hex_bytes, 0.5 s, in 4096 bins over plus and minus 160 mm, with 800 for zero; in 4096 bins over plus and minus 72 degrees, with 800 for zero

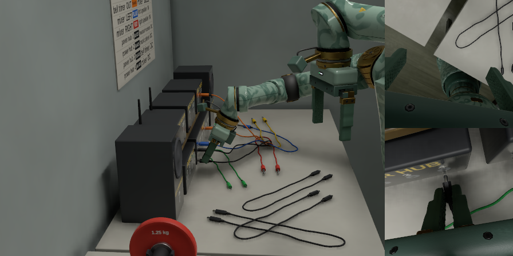R 19 572 1525, -47 88 7, 14 0 99, 11. L 261 320 1010, 0 100 0, -21 0 98, 110. Base. Camera 622, -1 30 95, 100 4 0

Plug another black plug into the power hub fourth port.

877802843802810801FFF800800800800800800000800800800
